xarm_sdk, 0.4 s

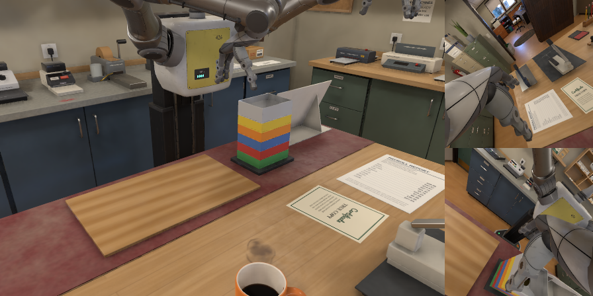R 512 -236 273, 2 5 -100, -100 3 -2, 104, tips 8 -14 131, 24 113 134, 6 116 133, -11 117 130. L 750 60 454, 0 0 -100, -100 0 0, 104, tips 9 10 133, 25 -112 135, 6 -113 135, -11 -113 131. Camera 1186 -882 505, -68 61 -42, 67 75 1
right.set_servo_cartesian([512.2, -235.6, 272.5, -179.0, 3.0, -91.8])
right.set_gripper_position(850)
right.move_thumb(8.3, -14.2, 130.6)
right.move_index(24.5, 113.2, 134.5)
right.move_middle(6.1, 116.4, 133.4)
right.move_ring(-11.2, 116.6, 129.5)
left.set_servo_cartesian([749.5, 60.4, 453.6, 179.9, 0.1, -90.0])
left.set_gripper_position(850)
left.move_thumb(8.8, 9.9, 133.1)
left.move_index(24.9, -112.5, 134.8)
left.move_middle(6.5, -112.6, 135.3)
left.move_ring(-11.4, -113.2, 131.3)

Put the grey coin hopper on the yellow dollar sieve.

right.set_servo_cartesian([510.8, -258.1, 275.9, -179.2, 2.4, -91.7])
right.move_thumb(8.3, -14.9, 129.9)
right.move_index(24.8, 117.8, 132.0)
right.move_middle(6.1, 116.5, 133.3)
right.move_ring(-11.2, 116.8, 129.5)
left.set_servo_cartesian([749.4, 61.2, 453.7, 179.9, 0.1, -90.0])
